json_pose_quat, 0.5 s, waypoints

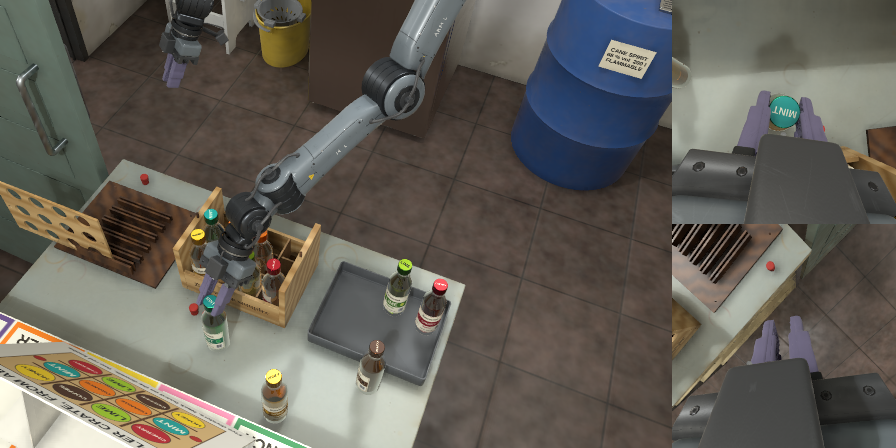R 407 -252 1125, 39 -8 -92, -21 -98 0, 15. L 673 245 1022, 58 10 -81, 16 -99 0, 29. Base. Camera 968 822 2134, -45 -40 -80, -73 68 6
{"right": {"position": [0.407, -0.252, 1.125], "rotation": [0.020, 0.973, -0.102, 0.204], "gripper": 0.015}, "left": {"position": [0.673, 0.245, 1.022], "rotation": [0.025, -0.947, -0.079, -0.310], "gripper": 0.029}, "base": [0.000, 0.000, 0.000]}

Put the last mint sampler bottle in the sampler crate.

{"left": {"position": [0.640, 0.242, 1.184], "rotation": [0.010, -0.951, -0.026, -0.309], "gripper": 0.018}}
